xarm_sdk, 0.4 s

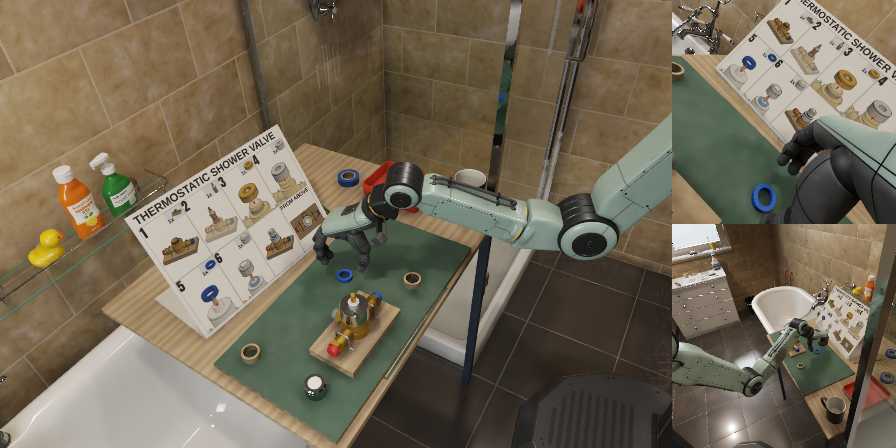R 727 152 883, 4 0 -100, 100 0 4, 63, tips 20 15 149, 30 98 150, 8 95 149, -13 48 80. Camera 342 872 1691, 36 -67 -65, -91 -41 -9
arm.set_servo_cartesian([727.3, 151.6, 883.2, 177.5, 0.1, 90.1])
arm.set_gripper_position(462)
arm.move_thumb(19.7, 15.0, 148.7)
arm.move_index(30.4, 97.8, 150.3)
arm.move_middle(8.4, 95.5, 149.3)
arm.move_ring(-13.5, 48.3, 79.7)

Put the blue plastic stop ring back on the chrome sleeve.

arm.set_servo_cartesian([727.2, 151.6, 883.2, 177.5, 0.1, 90.1])
arm.set_gripper_position(598)
arm.move_thumb(19.5, -13.5, 147.7)
arm.move_index(20.6, 124.3, 148.9)
arm.move_middle(7.3, 52.7, 91.5)
arm.move_ring(-13.5, 48.2, 79.1)
